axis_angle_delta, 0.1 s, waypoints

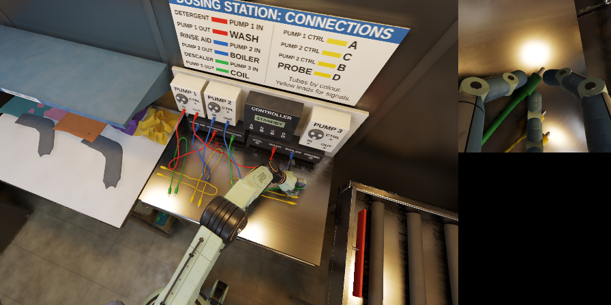R 643 -297 920, 24 -66 -71, -70 -63 35, 22, tips 0 -19 146, 17 10 147, -17 10 147. Base. Camera 199 -141 1909, 44 20 -88, 38 -93 -2

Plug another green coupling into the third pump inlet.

position: 0.0 0.0 -0.1; rotation: -0.28 0.87 -0.41 0.8; gripper: 2.1; thumb: 0.0 0.1 0.1; index: -0.2 -0.1 0.0; middle: 0.2 -0.1 0.0
base: 0.0 0.0 0.0
